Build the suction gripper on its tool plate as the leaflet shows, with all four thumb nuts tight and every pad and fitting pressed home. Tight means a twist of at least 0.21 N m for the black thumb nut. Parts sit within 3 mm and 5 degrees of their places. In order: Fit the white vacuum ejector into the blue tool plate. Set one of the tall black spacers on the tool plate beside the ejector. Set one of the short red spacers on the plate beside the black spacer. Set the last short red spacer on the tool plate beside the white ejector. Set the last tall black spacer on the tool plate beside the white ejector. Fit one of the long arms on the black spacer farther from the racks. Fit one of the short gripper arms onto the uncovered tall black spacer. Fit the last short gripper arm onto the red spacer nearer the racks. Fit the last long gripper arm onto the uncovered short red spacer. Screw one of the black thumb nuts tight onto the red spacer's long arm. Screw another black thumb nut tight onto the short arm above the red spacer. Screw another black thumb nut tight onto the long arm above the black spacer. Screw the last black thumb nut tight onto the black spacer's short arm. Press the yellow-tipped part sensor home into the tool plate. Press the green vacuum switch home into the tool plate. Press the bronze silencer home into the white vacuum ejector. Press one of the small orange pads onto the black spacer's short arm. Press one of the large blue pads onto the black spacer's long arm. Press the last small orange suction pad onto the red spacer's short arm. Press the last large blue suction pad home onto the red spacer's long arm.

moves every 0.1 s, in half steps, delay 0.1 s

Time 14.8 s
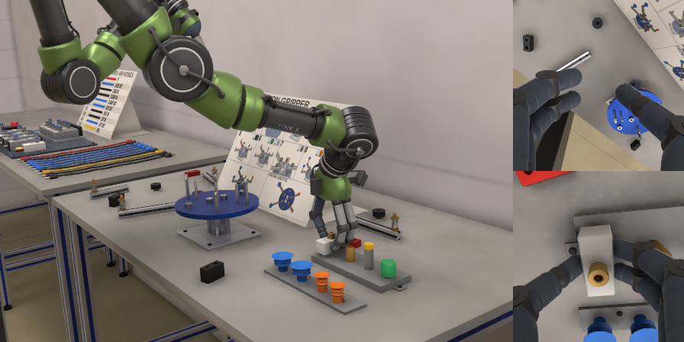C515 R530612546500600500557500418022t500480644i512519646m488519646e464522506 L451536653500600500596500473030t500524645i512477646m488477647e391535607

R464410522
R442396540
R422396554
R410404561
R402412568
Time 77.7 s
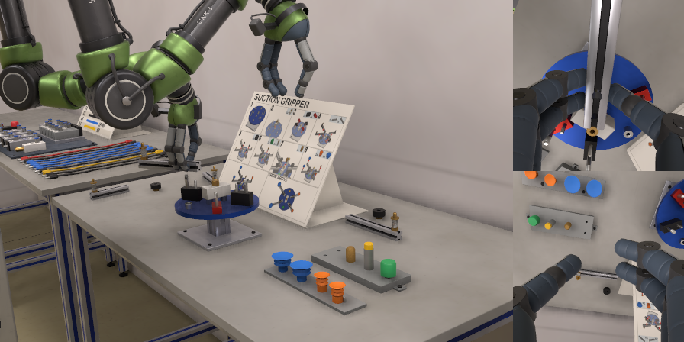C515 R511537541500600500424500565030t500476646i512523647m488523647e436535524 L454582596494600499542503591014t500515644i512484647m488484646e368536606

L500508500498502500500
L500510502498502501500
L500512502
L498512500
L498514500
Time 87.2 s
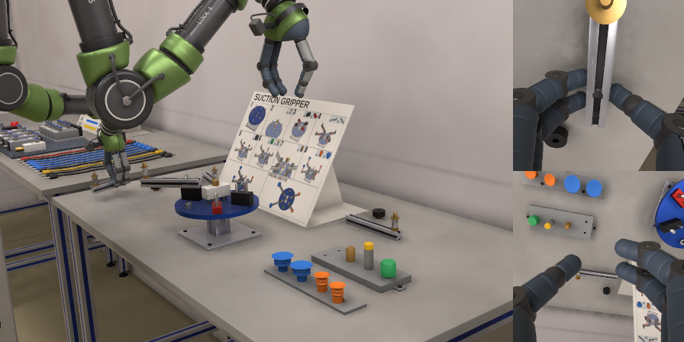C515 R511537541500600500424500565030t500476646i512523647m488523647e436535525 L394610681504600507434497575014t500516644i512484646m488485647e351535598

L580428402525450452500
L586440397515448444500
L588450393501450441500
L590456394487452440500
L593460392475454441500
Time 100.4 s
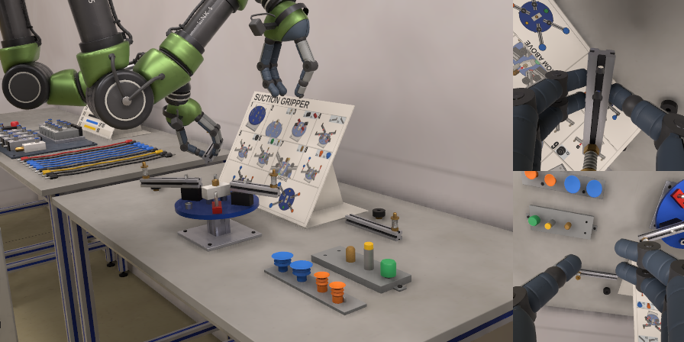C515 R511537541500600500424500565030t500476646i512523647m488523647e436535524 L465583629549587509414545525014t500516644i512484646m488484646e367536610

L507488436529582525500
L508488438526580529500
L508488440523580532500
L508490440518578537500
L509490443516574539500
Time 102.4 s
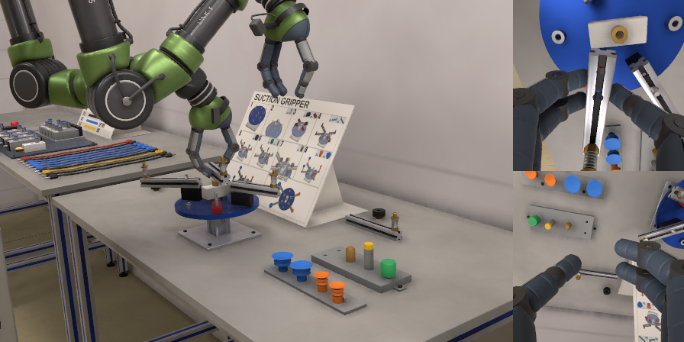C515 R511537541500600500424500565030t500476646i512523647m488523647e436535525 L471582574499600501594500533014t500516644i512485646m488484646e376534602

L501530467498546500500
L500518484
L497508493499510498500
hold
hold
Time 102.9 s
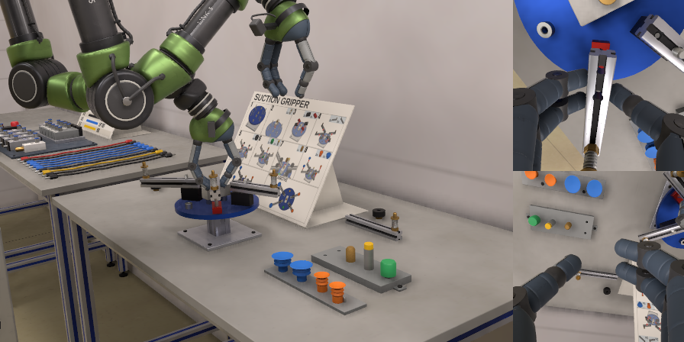C515 R511537541500600500424500565030t500476646i512523647m488523647e436535525 L472586569500600501600500507014t500516644i512485646m488484646e376535602

hold
L498498501498500501500
L498500501495498505500
L499502504492496508500
L500506502492496506500
L500510502
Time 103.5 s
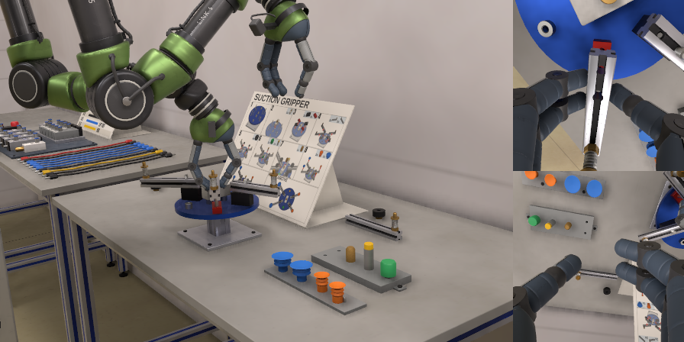C515 R511537541500600500424500565030t500476646i512523647m488523647e436535524 L472587569498600498600502508014t500516644i512485646m488484646e376534602

L496514501498498501500
L496514501
L496512501
L498512500
L498512500
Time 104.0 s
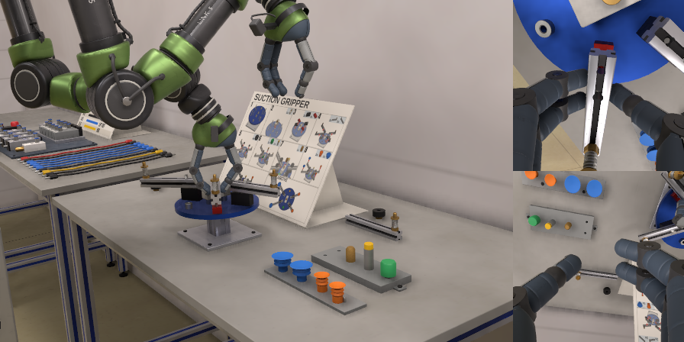C515 R511537541500600500424500565030t500476646i512523647m488523647e436535524 L472590569496600496599505509014t500516644i512485646m488484646e377534602

L498514500
L498512501
hold
hold
hold
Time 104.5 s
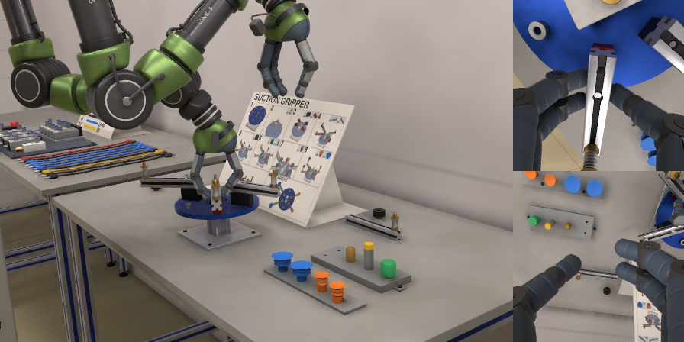C515 R511537541500600500424500565030t500476646i512523647m488523647e436535524 L472592569496600496599505509014t500516644i512485646m488484646e377534602

L498510500500502500500
L498520500t500490497i500511496m500511496
L498518500500502500500t500496499i500504499m500504499
Lt500501500i500499500m500499500
Lt500502500i500498500m500498500
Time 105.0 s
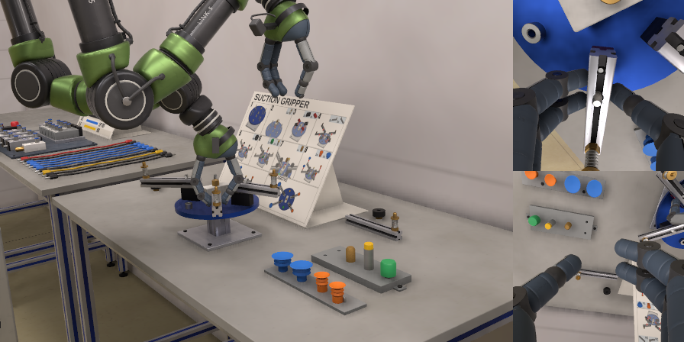C515 R511537541500600500424500565030t500476646i512523647m488523647e436535524 L472595569496600496600505508016t500517645i512484646m488484646e377534602

Lt500503500i500497500m500497500
Lt500504500i500496500m500496500
Lt500506500i500493500m500494500
hold
Li500496500
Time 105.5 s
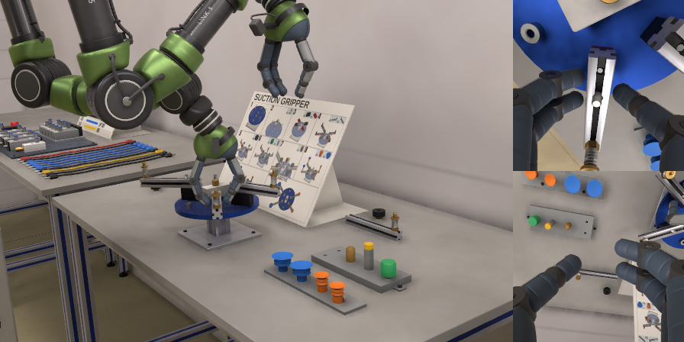C515 R511537541500600500424500565030t500476646i512523647m488523647e436535524 L472595569496600496600505508027t500523645i512478647m488478646e377534602

Lm500498500
L496484501t500501500
L495462505
L487432522500492500500
L475406548502478500500
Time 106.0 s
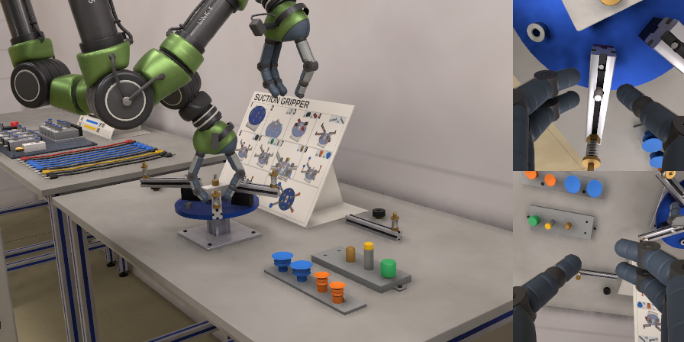C515 R511537541500600500424500565030t500476646i512523647m488523647e436535524 L472592569496600496600505508032t500525645i512476647m488476646e377534602

R492500517500490500500 L458394574502466500500
R486502544500474500500 L447396596504456501500
R476510579500452500500 L437408611504450501500t500502500i500498500m500498500
R468522612500432498500 L433420620504444501500
R462534631500418498500 L432428626504442501500
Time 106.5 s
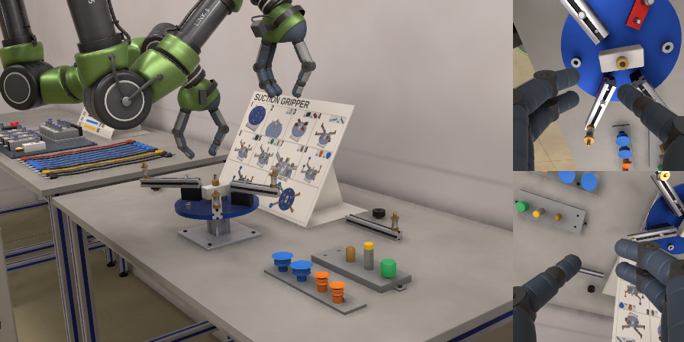C515 R510538547500600500416500554030t500476646i512523647m488523647e435535525 L464573584497600496595504532033t500526645i512475647m488475647e369536606

R459542640500412500500 L431434628504442501500
R458548644502410500500 L431438630503442503500
R460554645502410500500 L429444629503440503500
R461560643502410500500 L429446631505438503500
R461568641502412500500 L429450631506438501500
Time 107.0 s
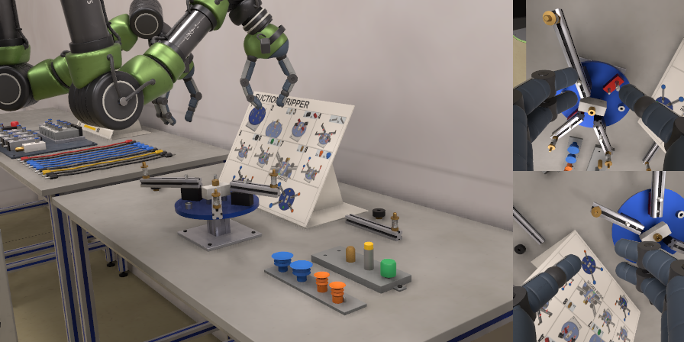C515 R501548580500600498401500487030t500476646i512523647m488523647e430535526 L448557615498600497569504572036t500527645i512474647m488474647e359536609

R466570621504424501500 L428450633506438501500
R473568590504442501500 L428454633504438501500
R483554556504464499500 L428456633504438501500
R490532526 L428456633504438501500
L428458633504438501500
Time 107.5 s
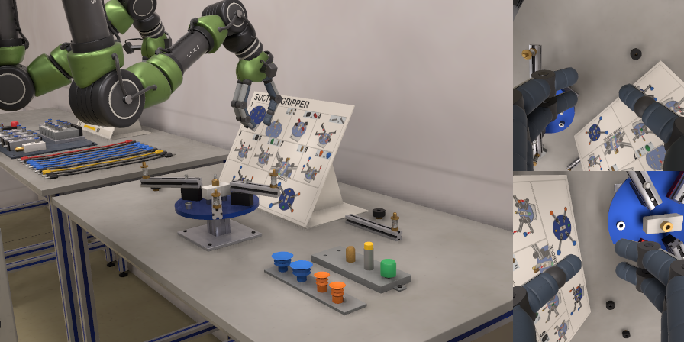C515 R495562601500600499417500444030t500476646i512523647m488523647e430535528 L434547644499600498530502595036t500527645i512474647m488474647e357536608

R498502500502498500500 L428460635504438501500
L428462635504438501500
L427462637504438501500
L432466624504442501500
L443472604504452501500
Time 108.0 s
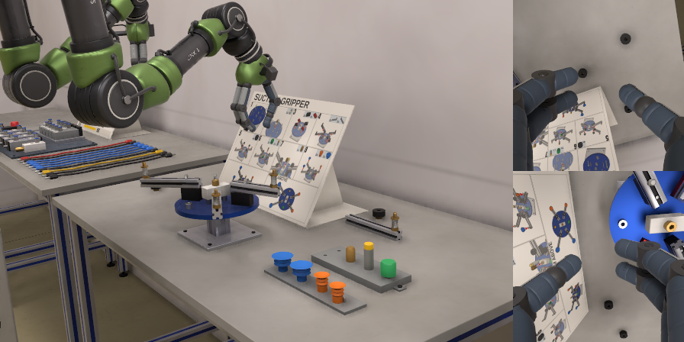C515 R495563602500600500418500443030t500476646i512523647m488523647e430535528 L419539673501600499485501599036t500527645i512474647m488474647e366536613

L459482571504468501500
L477490538
L491496512501492502500
hold
hold
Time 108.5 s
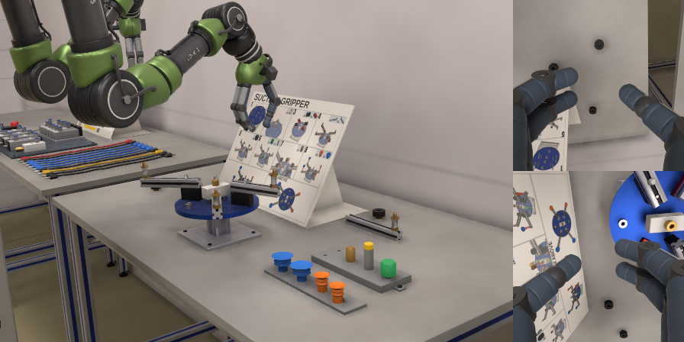C515 R495563602500600500418500443030t500476646i512523647m488523647e430535528 L412536685500600500467500594036t500527645i512474647m488474647e371535620

hold
L498498500
hold
R498498500
hold
hold
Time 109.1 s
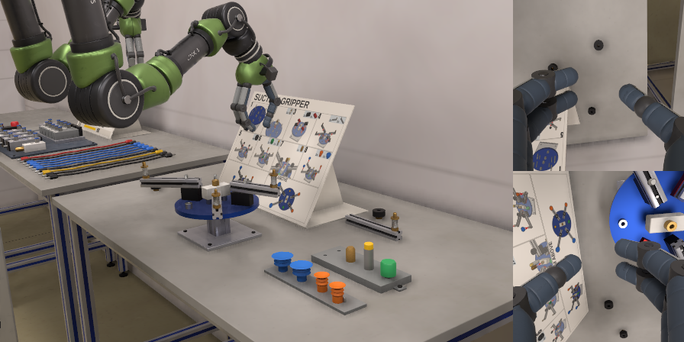C515 R495562602500600500418500443030t500476646i512523647m488523647e430535528 L412536685500600500466500594036t500527645i512474647m488474647e371535620

hold
B502498500
B509491500
B520482500
B529473500
B537466500
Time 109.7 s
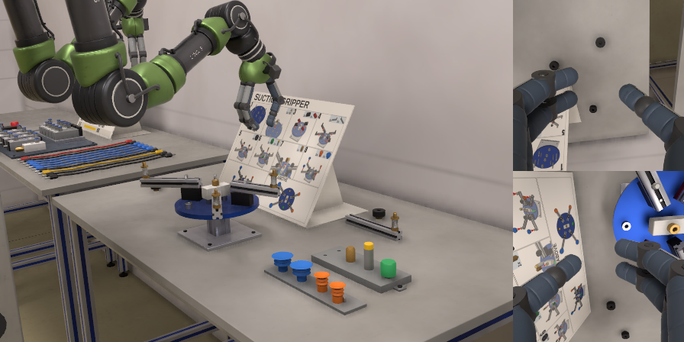C515 R499562601501600500418501443030t500476646i512523647m488523647e436535527 L416536684501600500466500594036t500527645i512474647m488474647e377535620

B542461500
B545459500
B544459500
B542461500
B537466500
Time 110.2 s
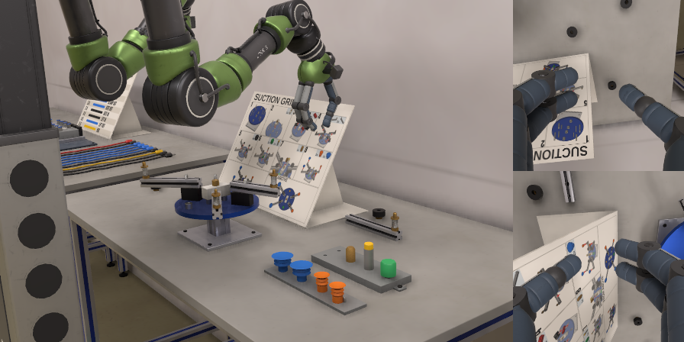C515 R532563597500600500418500443030t500476646i512523647m488523647e466535523 L449536679499600500466500594036t500527645i512474647m488474647e407535615

B529473500
B520481500
B511490500
hold
hold
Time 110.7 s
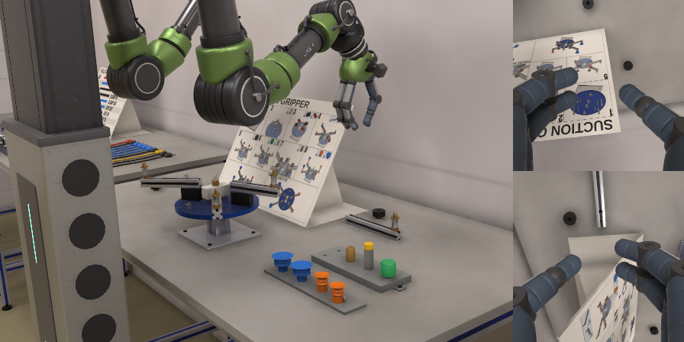C515 R551563593500600500418500443030t500476646i512523647m488523647e484535520 L468536676499600500466500594036t500527645i512474647m488474647e425535612

hold
hold
hold
hold
hold
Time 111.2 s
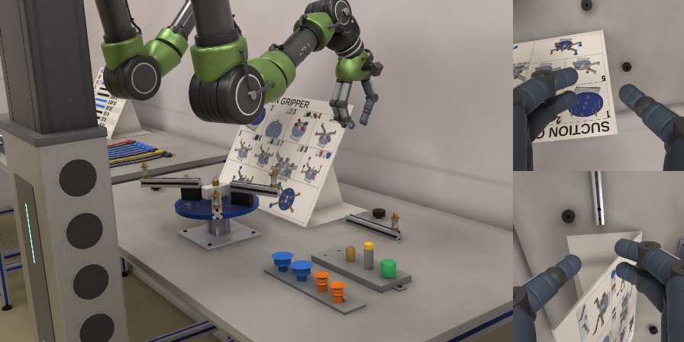C515 R549562594500600500418500443030t500476646i512523647m488523647e485535520 L466536677500600500466500594036t500527645i512474647m488474647e426535613

hold
hold
hold
hold
hold
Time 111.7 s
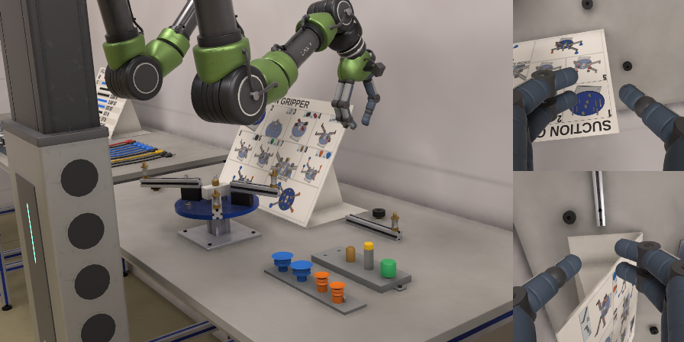C515 R550562594500600500418500443030t500476646i512523647m488523647e485535520 L467536677500600500466500594036t500527645i512474647m488474647e426535612

R501524496
R501552494
R498586491
R498608491
R498620489
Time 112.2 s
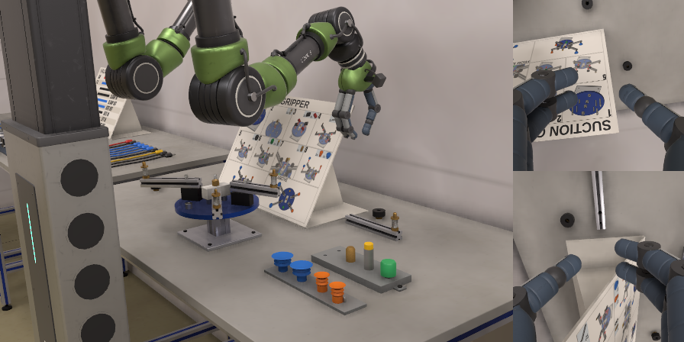C515 R550568594500600500418500443030t500476646i512523647m488523647e483536518 L467536677500600500466500594036t500527645i512474647m488474647e426535612

R500626490
R500626490
R500624492502502500500
R500606492
R499580494
